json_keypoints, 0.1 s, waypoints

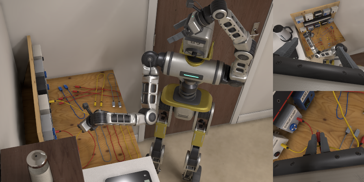R 372 -510 119, -26 -60 -75, -92 39 1, 11. L 273 -104 735, 4 -75 -67, -99 6 -12, 110. Base. Camera 1516 1 1646, -69 -14 -71, -24 97 5
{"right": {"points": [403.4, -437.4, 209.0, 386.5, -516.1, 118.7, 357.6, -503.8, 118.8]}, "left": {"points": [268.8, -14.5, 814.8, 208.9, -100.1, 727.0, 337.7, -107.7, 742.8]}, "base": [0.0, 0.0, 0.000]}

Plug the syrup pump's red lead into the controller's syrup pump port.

{"right": {"points": [407.1, -433.8, 256.1, 422.1, -514.4, 167.9, 401.8, -515.7, 168.0]}, "left": {"points": [269.6, -13.6, 814.5, 208.8, -100.3, 728.3, 337.7, -107.9, 743.2]}, "base": [-0.1, 0.1, 0.000]}
